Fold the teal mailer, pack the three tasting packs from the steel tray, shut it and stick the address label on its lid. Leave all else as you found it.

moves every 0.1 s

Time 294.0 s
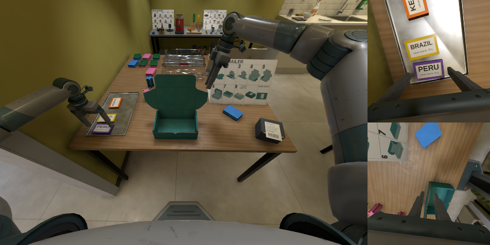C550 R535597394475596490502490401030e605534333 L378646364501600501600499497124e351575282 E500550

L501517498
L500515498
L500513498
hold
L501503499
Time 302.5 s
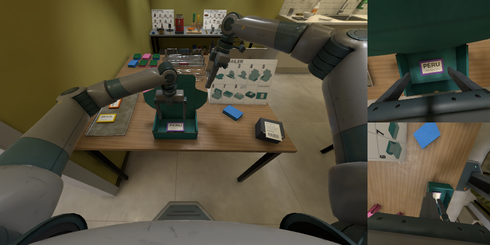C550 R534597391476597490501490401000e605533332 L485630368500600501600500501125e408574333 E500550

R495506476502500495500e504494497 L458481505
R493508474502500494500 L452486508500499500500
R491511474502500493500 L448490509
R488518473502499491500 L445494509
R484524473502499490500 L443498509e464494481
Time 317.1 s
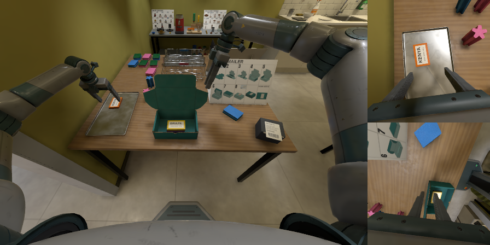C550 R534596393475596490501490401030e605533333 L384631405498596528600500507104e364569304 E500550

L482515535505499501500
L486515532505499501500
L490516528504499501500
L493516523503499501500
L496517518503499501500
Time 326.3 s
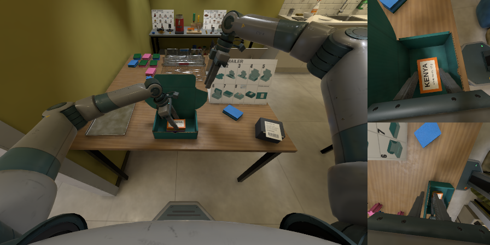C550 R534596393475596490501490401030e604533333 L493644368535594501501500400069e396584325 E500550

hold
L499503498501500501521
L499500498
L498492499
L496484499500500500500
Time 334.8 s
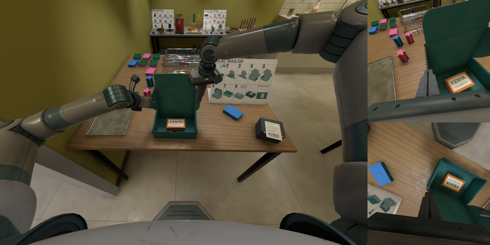C550 R522610380494599515403498476002e599520332 L461616381519571568597498476003e371585306 E500550

R494499498500520498500 L507500497499480502500
R495500498500519498500 L506500498499482502500
R495500498500517498500 L505500498499484502500
R497500499500514498500 L503500498499487501500
R499500499500511498500 L502500499499489501500
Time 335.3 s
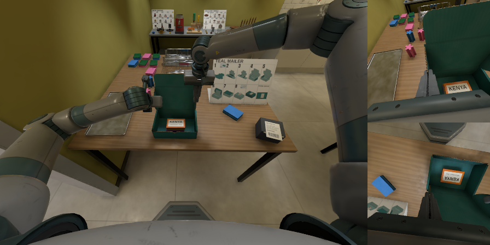C550 R519610380500599516400500502002e592517333 L463616381499571570600500502003e384590316 E500550

R500500499500507499500 L501500499
hold
hold
hold
R503501497502501499500 L500501498501498500500
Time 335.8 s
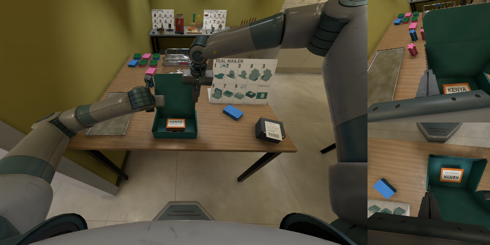C550 R519610380502599516400500508002e591517333 L464616381495571570600500507003e387590317 E500550

R503502494504501499500 L500502496504498500500
R503503491507501499500 L500503494507499501500
R503504489509501499500 L500504492509499501500
R502505486511501500500e501490497 L499505490510499500500
R502506484512501500500 L499506489512499500500
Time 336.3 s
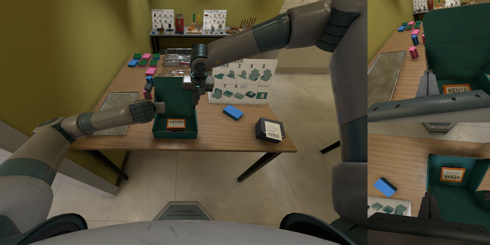C550 R519612376502595530400500508002e592514332 L464618378494561579600499508003e387595315 E500550

R502507482514501500500 L498506487513499500500
R503509481515501499500 L499507486515499500500
R503510482515501499500 L499507486515499501500e497520485
R502510483516501500500 L498508486516499501500
R502511484516501500500 L499509488516499500500
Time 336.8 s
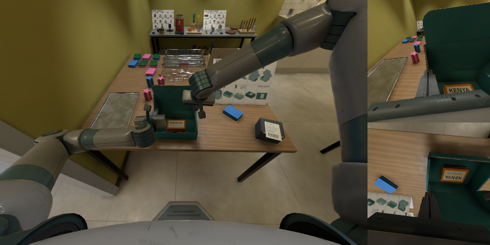C550 R519616370502585552400498507002e591513332 L464622372495540591600497507003e384603308 E500550

R502511485516501500500 L499510490517498500500e499521484
R502512487516502500500e482519511 L499510491516498500500
R501512488515501500500 L498510492516499500500
R502511490514501500500 L498509494514499500500
R502510491512501500500e490531511 L497507495512499500500
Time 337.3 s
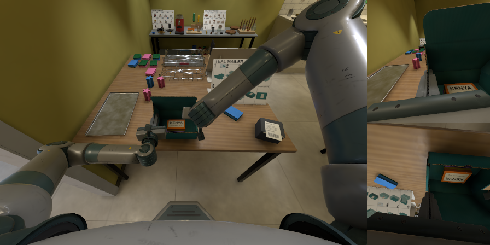C550 R519620365502570571400496507002e583520337 L464625369495517598600495506003e383612300 E500550

R503508493509501501500 L498505496509498500500
R503506494507501501500e501529507 L498503497507499500500
R503504495 L498502498505498500500
R503503496502502501500 L498501499
L498500499501498500500
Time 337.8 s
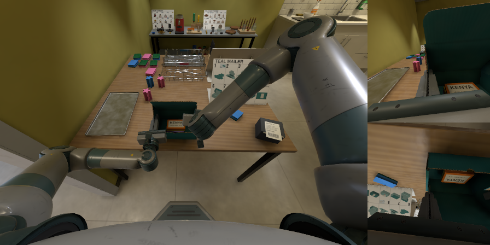C550 R519622363502564577400495506002e581530339 L464627368495508600600495506003e384615297 E500550

hold
hold
R504500498499498498500 L497499501500501502500
R505501498499496496500 L496499501500504504500
R506501498499494495500 L495499500500506505500
R505501498500494496524 L495499499500506505500
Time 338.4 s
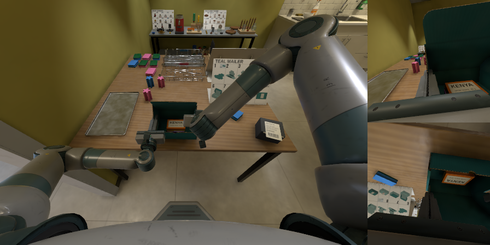C550 R520622363500564577400499501002e582529339 L464627368500508600600499500003e380612296 E500550

R504500498499496497500 L496499499500504504500
R502497498500497498500
R501494495
R501492491
R501488486
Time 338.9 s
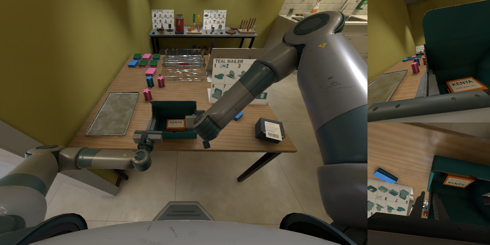C550 R521621362499564577400502497026e583527338 L462627368503508600600502497002e377610295 E500550

R501486483e497489498
R503484481499498499500
R505483483498496498500
R509483488496492496500
R513484493495488495500e538480484 L501499499
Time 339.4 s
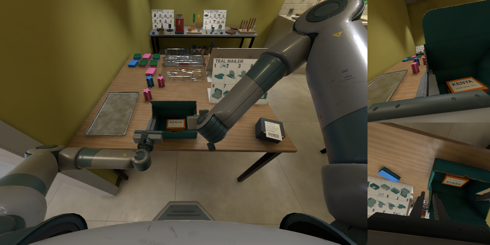C550 R522614355497566575400504492026e585520336 L463626368503508600600502497002e377610295 E500550

R515484497494485494500e553485480
R516484498493484494500e560490476
R514482499493483494500e558489473
R511479501493483494500
R508477502493482494500
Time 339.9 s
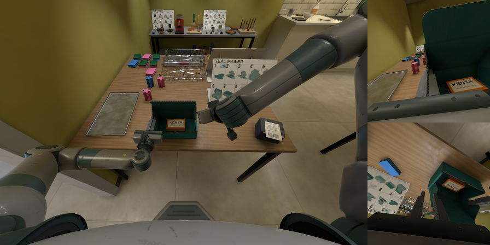C550 R528607355487574566406512468026e608514326 L462627368503509600600502497002e377610295 E500550

R508477503493482494500e537477468
R508477505493482493500e535484469
R509477506493482493500
R505477506493483494500
R500477506493483494500e510482482
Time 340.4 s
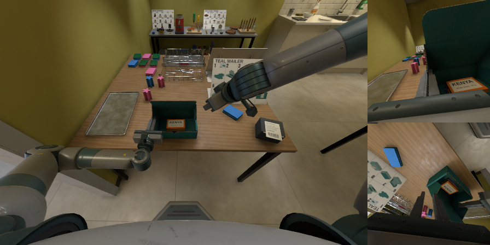C550 R532597358478582553420516443026e621504312 L462627368503509600600502497002e377610295 E500550

R493478507493483494500e502488492
R487479508493483494500
R484480509494483494500
R483480508494483493500
R482481508494483493500
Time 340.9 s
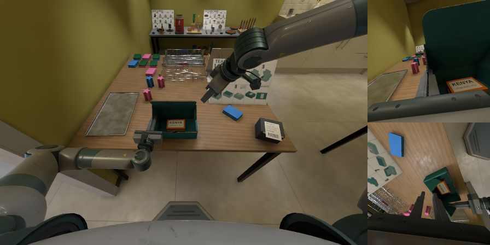C550 R527589361475589538439516423026e619498310 L462627368503509600600502497002e377610295 E500550

R481482508494484494540
R477486508494484494540
R473490507494484494535
R467494507494484494500
R463495506494484494500
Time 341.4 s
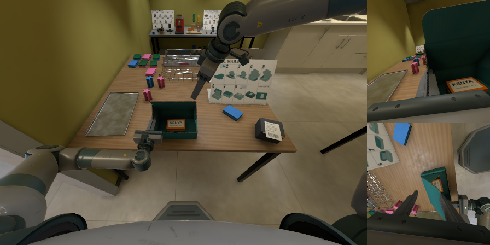C550 R516583365476594523461513409072e608498317 L463627368503509600600502497002e377610295 E500550

R462496506494485494500
R462497505494485494500
R462499505494486495500e454509521
R462502505495486496500
R463504505496488496500
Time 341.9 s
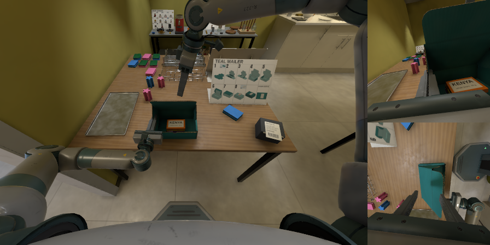C550 R499583368481598509483506402072e588501327 L463627368503509600600502497002e377610295 E500550

R465507504496489496500
R471510503497491496500
R477513503497492497500
R485514504498494498500
R492515504499496499500
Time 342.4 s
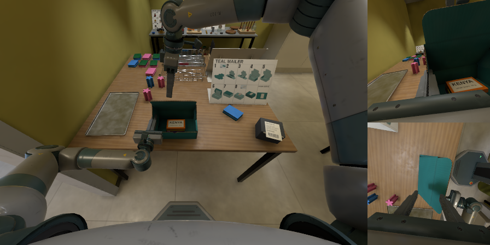C550 R487588370486599501498500400072e572507333 L463627368503509600600502497002e377610295 E500550

R497512503
R499508502500499500500
hold
hold
hold
R499500497
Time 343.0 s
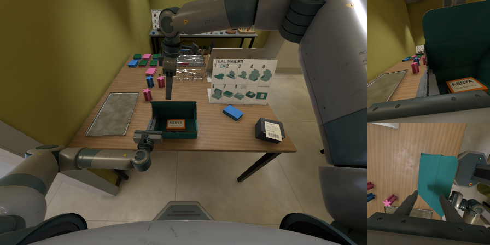C550 R485591371486599500500500400072e570510334 L463627368503509600600502497002e377610295 E500550

R498501495501499500500
R497504492
R498506489
R499508487
R500510487
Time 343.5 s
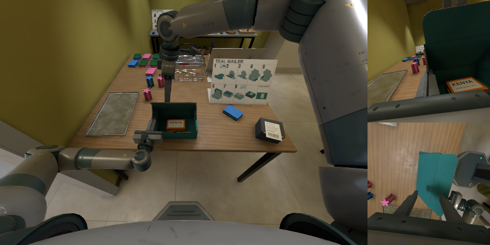C550 R484593368487599500501501400072e570510334 L463627368503508600600502497002e377610295 E500550

R501513488
R501516490
R501518492e499507503
R501519494
R501519495
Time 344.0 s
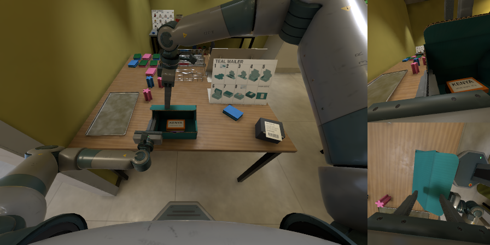C550 R484599365487599500501500400072e570511335 L463627368503508600600502497002e377610295 E500550

R501519495
R501518495
R501517496
R501515498
R501514500
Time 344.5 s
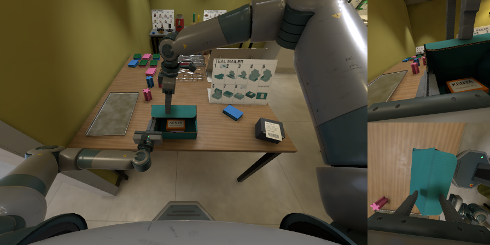C550 R484606363487599500501500400071e570514336 L463627368503507600600502497002e377610295 E500550

R500512501
R500511501
R500510501
R500509501500500500492
R500508500
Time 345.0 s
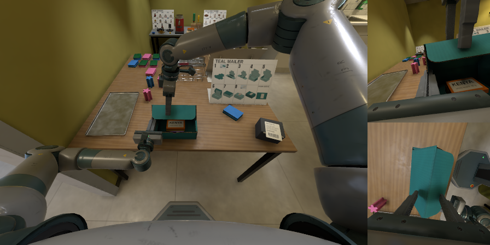C550 R484610364487599500501500400064e569517337 L462627368503508600600502497002e377610295 E500550

R501506501501500501495
R501505500
R501504501
hold
R501503500
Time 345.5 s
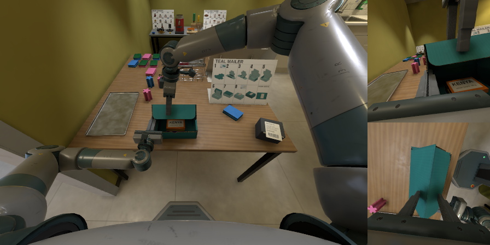C550 R484612365486599500501500400059e570518337 L462627368502508600600502497002e377610295 E500550

hold
R501502499500500500496
hold
hold
R501502499
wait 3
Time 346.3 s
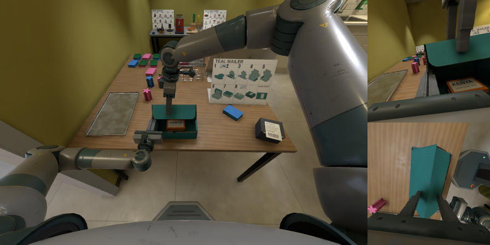C550 R484612365486599500501500400056e569518337 L463627368503508600600502497002e377610295 E500550

hold
R501502500500500500495
R501503500
R501504500
R501505500 L501498499501500499522
L501498498
L501499497500500500500
L500499493
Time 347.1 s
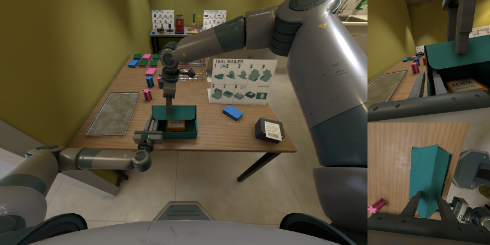C550 R484612365487599500501500400052e569518338 L463627368503508600600502497024e377611295 E500550

L500499488e498499499
L500498482
L500497479
L499498476
L496498476499501499500
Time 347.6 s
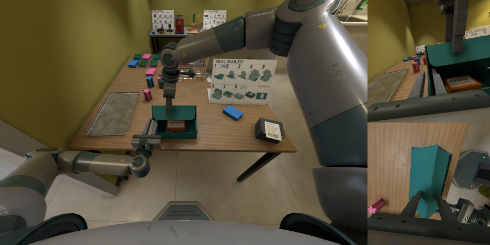C550 R484612365487599500501500400052e569519338 L462626361503508600600502497024e376612293 E500550

L491499482497501498500
L485500491495502498500e480485491
L481500498493502497500
L479500502491503497476
L481498507489504496500
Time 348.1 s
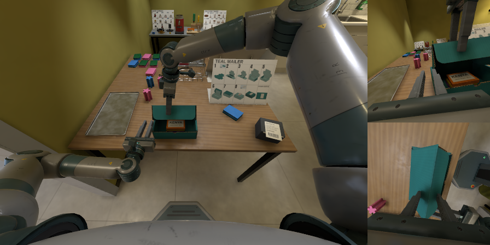C550 R484612365487599500501500400052e569519338 L456626357506516598600498494014e368606288 E500550

L484497512486505495500
L488495516484506493500
L490493518482507493500e475450499
Re499500500 L491491519481507493500
L492490519481507493500
